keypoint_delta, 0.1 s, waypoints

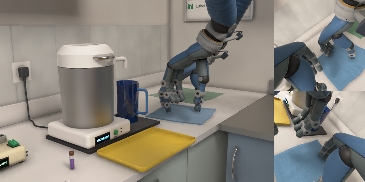R 194 339 1264, 0 100 0, -100 0 0, 100, tips 27 12 198, 37 138 200, 7 137 199, -22 138 194. L 189 262 1106, 0 100 0, 74 0 -67, 46, tips 26 -39 198, 37 -110 200, 7 -111 199, -22 -111 194. Camera 371, 0 21 98, 100 1 0

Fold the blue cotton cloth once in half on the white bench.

R511472528505500491496499510t500500500i500500500m500501500r500500500 L479525539496500504503500498t500500500i500500500m500501500r500500500
